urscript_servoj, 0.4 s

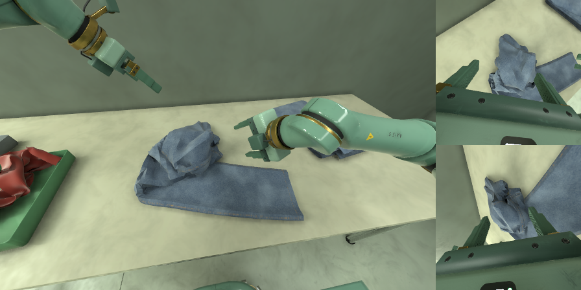R joints 86 54 -69 142 -156 92 122, 480 -135 979, 63 32 -71, -63 -31 -71, 77. L joints 131 37 -104 84 -84 72 -26, 631 130 1104, 36 -45 -82, -78 -63 0, 110. Torso joints 238. Base. Head -9 46. Camera 190 -12 1273, 69 -10 -72, -15 -99 0
servoj([1.4986, 0.9510, -1.2113, 2.4702, -2.7286, 1.6130, 2.1207]) # right
rq_move(77) # right
servoj([2.2834, 0.6430, -1.8219, 1.4632, -1.4652, 1.2500, -0.4611]) # left
rq_move(0) # left
set_torso([0.238])
set_base([0.000, 0.000, 0.0000])
set_head([-0.1504, 0.7990])

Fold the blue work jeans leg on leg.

servoj([1.5219, 0.7719, -1.2618, 2.3544, -2.8151, 1.6727, 2.1336]) # right
servoj([2.2840, 0.6431, -1.8219, 1.4644, -1.4656, 1.2499, -0.4598]) # left
